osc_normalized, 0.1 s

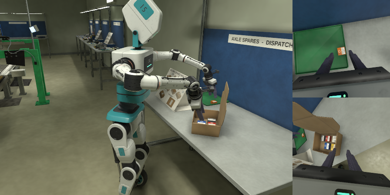R 524 -193 186, 23 49 -84, 3 -87 -50, 44. L 578 496 84, 27 23 -93, 63 -77 0, 64. Base. Camera 558 -1372 700, -28 90 -34, 95 30 0

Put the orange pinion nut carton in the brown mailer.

[0.000, 0.000, 0.000, 0.000, 0.000, 0.000, 0.31, 0.031, 0.019, -0.082, -0.001, -0.006, 0.019, 0.03, 0.000, 0.000, 0.000]
